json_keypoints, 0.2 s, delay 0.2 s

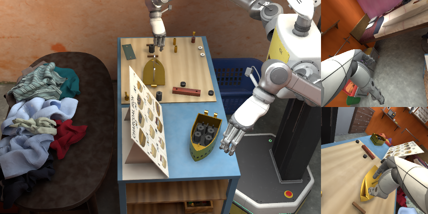R 618 -329 121, 2 2 -100, -15 99 2, 18, tips 15 27 134, 16 74 136, 7 47 80, -11 44 71. L 460 602 467, 0 0 -100, -77 -64 0, 104, tips 9 10 133, 25 -112 135, 7 -113 135, -11 -113 131. Base. Camera 797 1433 1446, -8 -70 -71, -100 8 3
{"right": {"points": [615.8, -331.5, 240.9, 620.8, -347.9, 120.6, 614.9, -310.4, 121.3], "thumb": [14.6, 26.6, 134.2], "index": [16.3, 74.4, 135.7], "middle": [6.7, 47.0, 79.8], "ring": [-10.8, 43.6, 71.2]}, "left": {"points": [460.5, 602.0, 587.2, 412.6, 562.6, 467.3, 507.7, 641.6, 467.1], "thumb": [8.8, 9.9, 133.1], "index": [24.9, -112.5, 134.8], "middle": [6.5, -112.6, 135.3], "ring": [-11.3, -113.2, 131.3]}, "base": [0.0, 0.0, 0.000]}

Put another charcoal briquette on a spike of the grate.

{"right": {"points": [646.6, -414.1, 227.0, 653.8, -431.9, 107.1, 641.1, -395.9, 107.0], "thumb": [13.9, 26.6, 134.1], "index": [16.1, 73.2, 135.6], "middle": [6.6, 47.7, 79.8], "ring": [-10.8, 43.6, 71.3]}, "left": {"points": [460.6, 601.8, 587.3, 412.6, 562.4, 467.4, 507.7, 641.5, 467.2]}, "base": [0.0, -0.1, 0.000]}
